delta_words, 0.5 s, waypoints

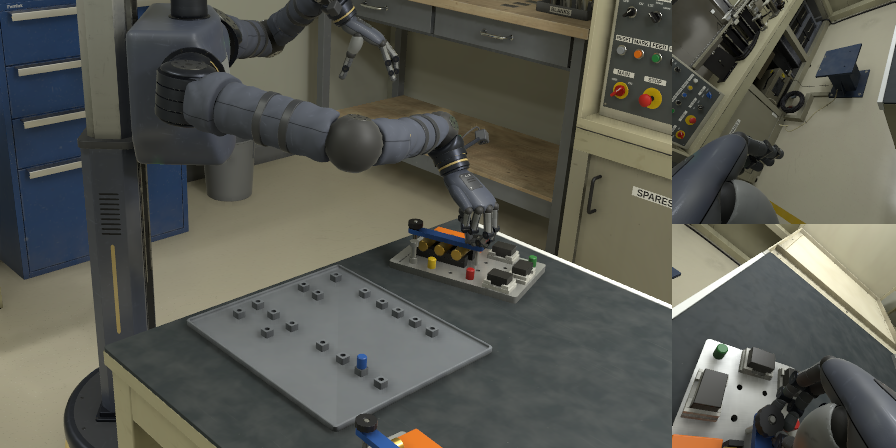R 292 730 1589, 1 100 -1, 61 -2 -79, 8, tips 10 34 122, 23 62 125, 5 51 120, -10 43 56, -22 41 51. L 92 545 2089, 0 100 0, -100 0 -2, 96, tips 15 12 123, 21 -106 124, 4 -106 125, -12 -107 122, -28 -104 102. Base. Camera 802, 1 41 91, 100 -3 0

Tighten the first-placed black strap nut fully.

R right 8 up 2 away 9 ccw 18 open 5t500497500i500503500m500504501r500500500l500500500 L right 1 down 1 away 1 tipaway 0 B500500499
